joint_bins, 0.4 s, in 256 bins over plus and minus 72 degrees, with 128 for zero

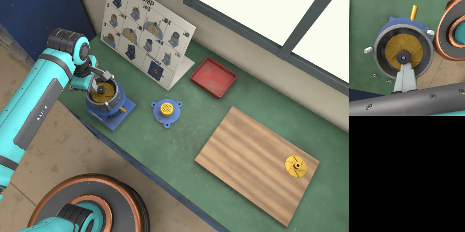R joints 1 -12 107 0 84 -98, 537 -4 177, 0 0 -100, -99 -13 0, 0. Camera 226 -367 922, 36 8 -93, 27 -96 2

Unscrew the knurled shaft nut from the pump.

131 125 130 128 128 125 1
